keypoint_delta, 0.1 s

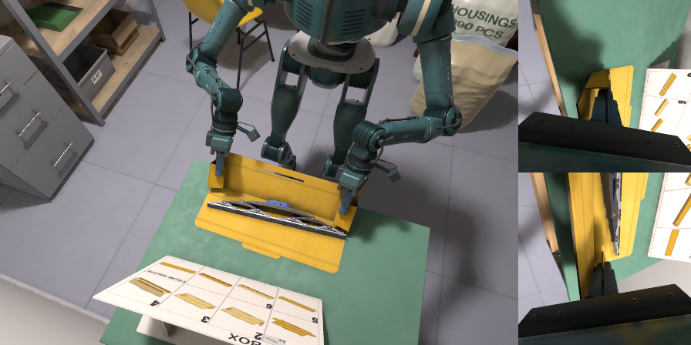R -146 805 461, -20 81 -55, -3 -56 -83, 1. L 194 805 337, -20 81 -55, -51 -56 -65, 1. Base. Camera 871, -3 87 49, 100 4 0

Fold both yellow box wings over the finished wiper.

R497496490503504508502510514 L496495489508512513503506509 B500500500
